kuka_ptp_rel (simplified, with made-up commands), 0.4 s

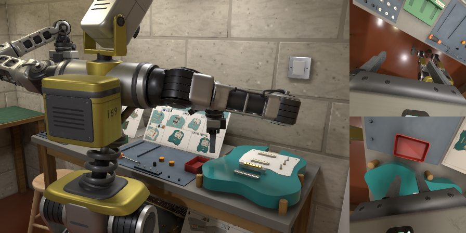R joints 63 64 -72 124 -103 91 -45, 355 -247 102, 0 0 -100, 98 22 0, 38. L joints 128 84 -97 118 -70 115 -141, 305 370 322, 0 0 -100, 0 -100 0, 110. Torso joints 472. Base. Camera -687 -487 503, 90 34 -26, 36 -93 1

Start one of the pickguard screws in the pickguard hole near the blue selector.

R: PTP_REL {A1 0.44, A2 -14.33, A3 -2.85, A4 5.56, A5 -3.02, A6 5.21, A7 7.29}
R: GRIP(28.4)
